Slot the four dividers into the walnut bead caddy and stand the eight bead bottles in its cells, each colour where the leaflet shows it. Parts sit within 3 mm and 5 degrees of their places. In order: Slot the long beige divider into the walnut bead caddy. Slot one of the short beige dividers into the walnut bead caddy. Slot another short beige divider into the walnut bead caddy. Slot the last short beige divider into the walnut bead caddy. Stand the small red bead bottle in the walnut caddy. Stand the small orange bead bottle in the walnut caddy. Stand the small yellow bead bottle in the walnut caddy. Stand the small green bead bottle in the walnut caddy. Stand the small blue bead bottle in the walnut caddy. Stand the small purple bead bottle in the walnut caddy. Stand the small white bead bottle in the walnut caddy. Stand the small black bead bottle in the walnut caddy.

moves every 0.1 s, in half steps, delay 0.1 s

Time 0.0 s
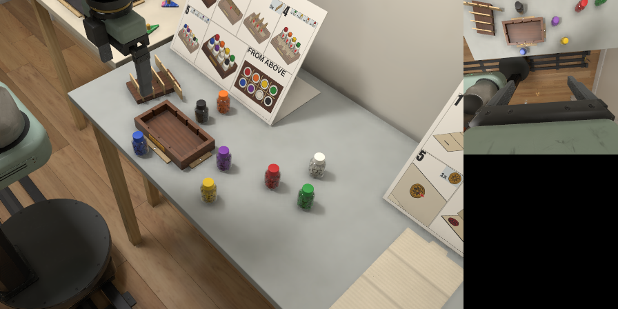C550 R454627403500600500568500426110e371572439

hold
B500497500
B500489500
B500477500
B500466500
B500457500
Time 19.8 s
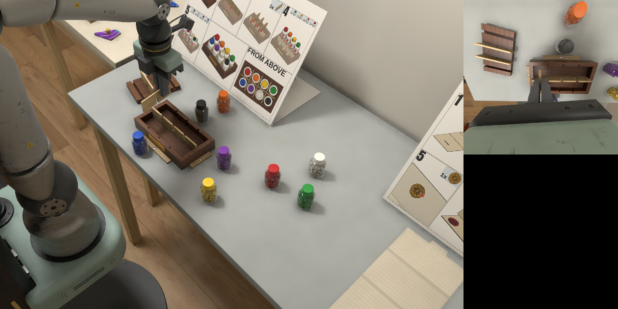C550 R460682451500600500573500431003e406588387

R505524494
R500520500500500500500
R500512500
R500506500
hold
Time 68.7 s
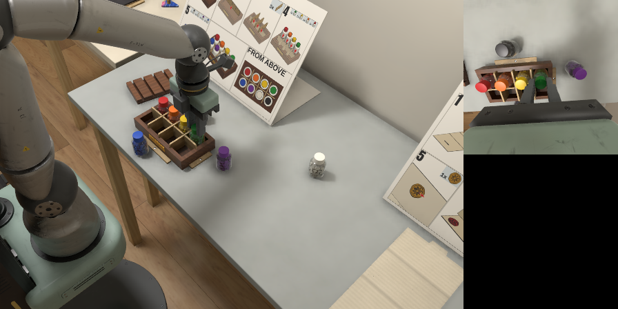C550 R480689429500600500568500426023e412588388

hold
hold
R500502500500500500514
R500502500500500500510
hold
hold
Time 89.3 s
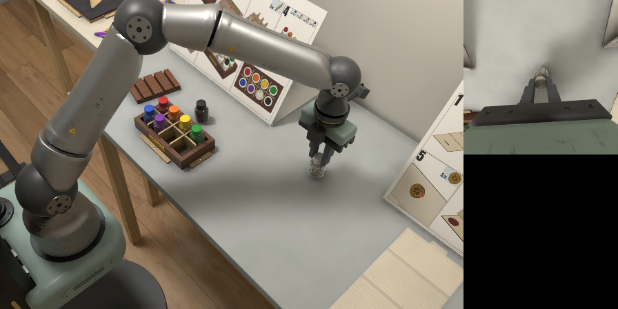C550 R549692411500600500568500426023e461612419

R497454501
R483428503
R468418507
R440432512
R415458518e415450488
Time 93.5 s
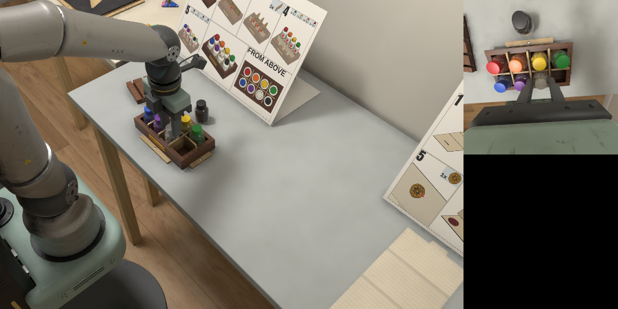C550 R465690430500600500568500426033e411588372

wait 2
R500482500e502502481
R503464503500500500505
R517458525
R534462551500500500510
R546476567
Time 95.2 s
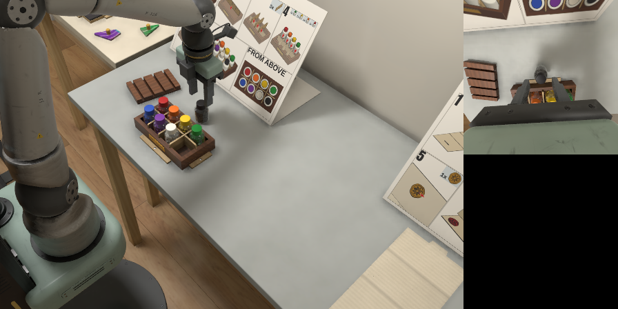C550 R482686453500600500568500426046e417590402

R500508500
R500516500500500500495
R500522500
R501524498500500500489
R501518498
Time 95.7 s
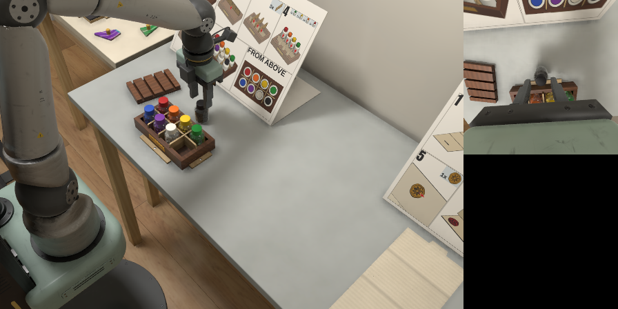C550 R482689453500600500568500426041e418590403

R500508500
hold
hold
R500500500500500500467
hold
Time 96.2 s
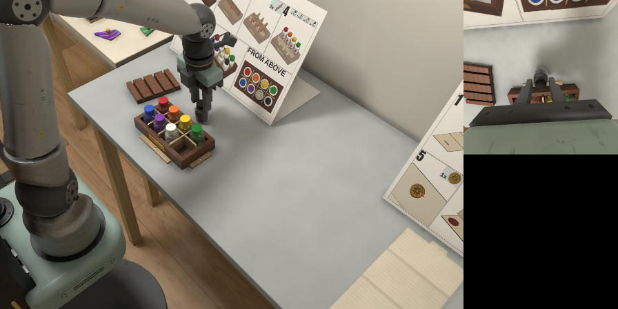C550 R482692453500600500568500426033e418590405

hold
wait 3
R500480500
R500456500
R498430499
R496418494
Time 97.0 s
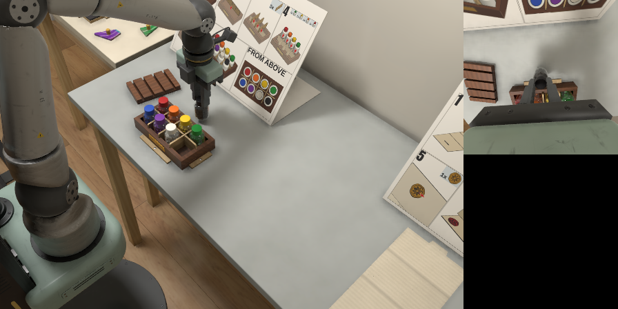C550 R482687453500600500568500426022e417590402

R490430460
R480456427
R472480408
R471496405
R473508409e484508400
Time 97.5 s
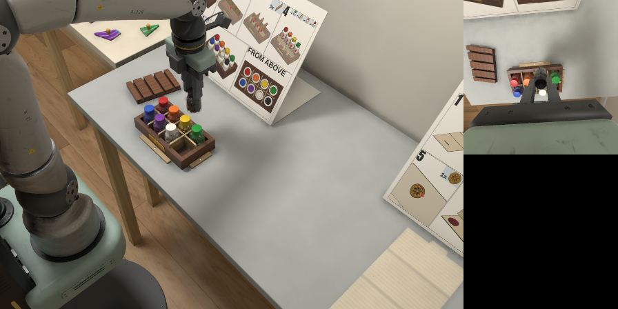C550 R477672439500600500568500426022e413588381

R477518421
R487528452
R493530481
R498526495
R501516498
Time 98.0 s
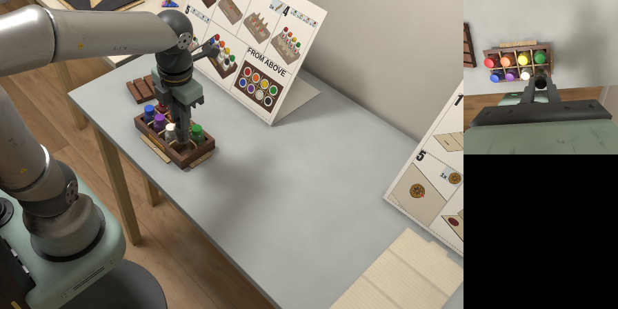C550 R472678423500600500568500426022e410590364

R500508500
hold
R500500500
hold
hold
R500504500
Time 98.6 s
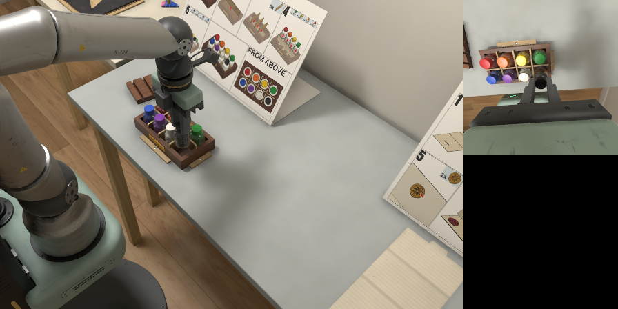C550 R472680422500600500568500426022e410589365

R499508502
R499512502
R500516500
R501522498
R500526500
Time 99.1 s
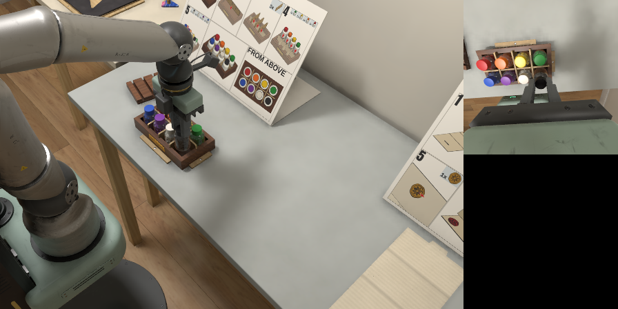C550 R472683423500600500568500426022e410589367

R500526500
R500522500
R500516500
R500510500
hold
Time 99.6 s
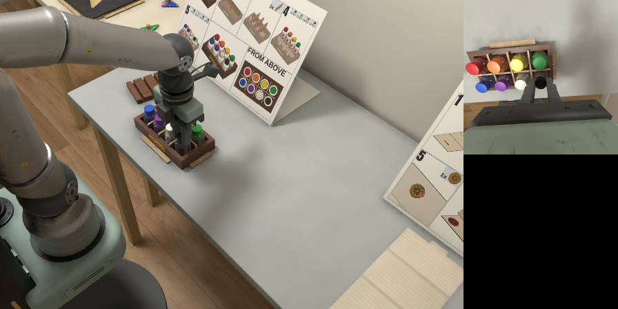C550 R472689422500600500568500426022e411588370

hold
R500502500500500500514
R500502500500500500510
hold
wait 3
R500480500
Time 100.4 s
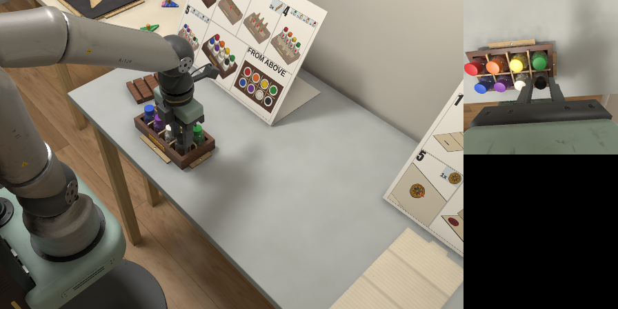C550 R472690422500600500568500426032e411588371

R501458498500500500513
R505436494
R511420490500500500523
R525418474e494508464
R537428462500500500513
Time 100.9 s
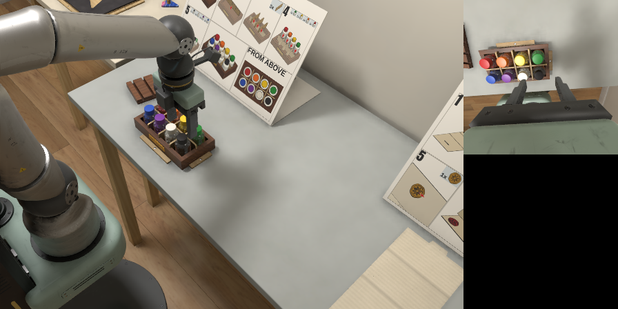C550 R473676421500600500568500426063e409590364

R542444456
R539458458498500499504
R528472469
R517484481
R509494491
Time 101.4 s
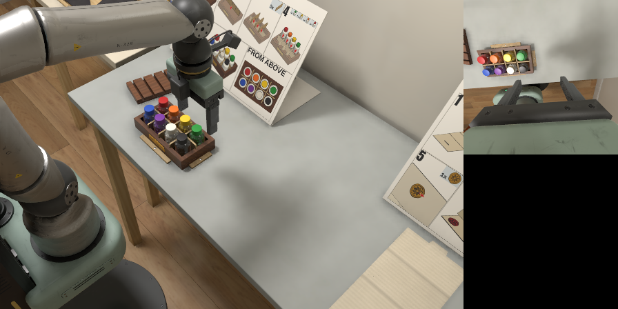C550 R483662411500600500568500426080e409590360

hold
R500500500
hold
hold
hold
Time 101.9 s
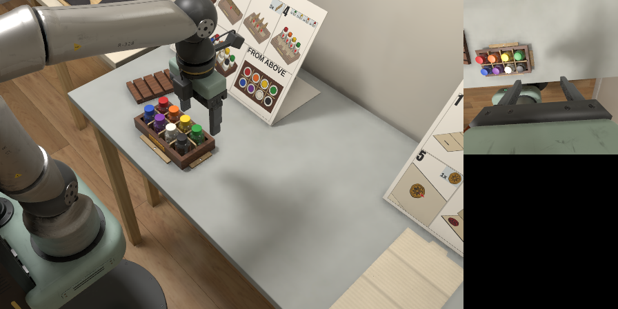C550 R484661410500600500568500426080e409590361

hold
hold
hold
hold
hold
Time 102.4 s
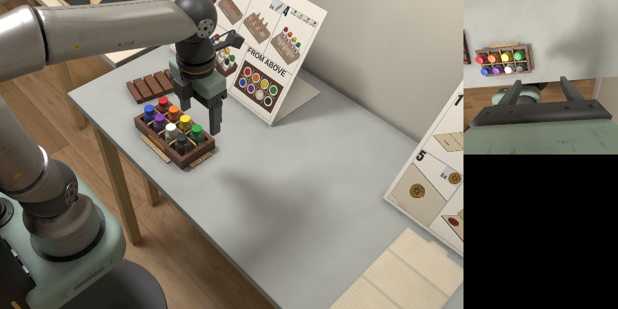C550 R484661410500600500568499426080e409590361

done
